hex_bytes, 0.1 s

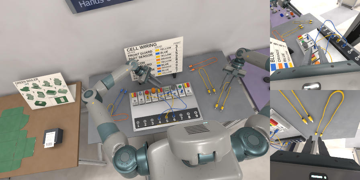R 486 1055 512, -34 75 -56, 89 7 -44, 26. L 28 994 549, 68 69 -27, -34 -3 -94, 27. Base. Camera 1163, -13 88 46, 99 15 0

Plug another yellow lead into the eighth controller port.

80F80F8BD7F77B0847CB07B484E72481F7906E6CAF800800800
